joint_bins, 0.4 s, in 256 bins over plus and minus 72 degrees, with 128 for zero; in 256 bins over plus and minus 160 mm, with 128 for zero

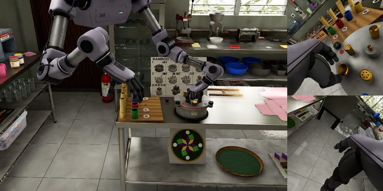R joints 11 30 122 48 -92 -12, 481 -311 414, 0 0 -100, 82 57 0, 96, tips 15 -12 123, 26 105 124, 5 106 125, -16 106 122, -40 102 103. L joints 26 12 52 33 -109 -144, 415 327 133, 2 -3 -100, 74 67 0, 35, tips 12 -24 124, 23 -74 125, 5 -74 126, -11 -40 66, -27 -37 60. Torso joints 706. Base. Camera 1082 -887 806, -60 68 -43, 75 66 0

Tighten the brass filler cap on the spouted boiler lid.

128 128 128 128 128 128 255 128 128 128 128 128 128 128 128 128 128 128 128 128 128 128 114 137 149 157 144 174 111 130 121 128 128 128 128 128 128 128 128 128 128 128 128 128 128 128 128 128
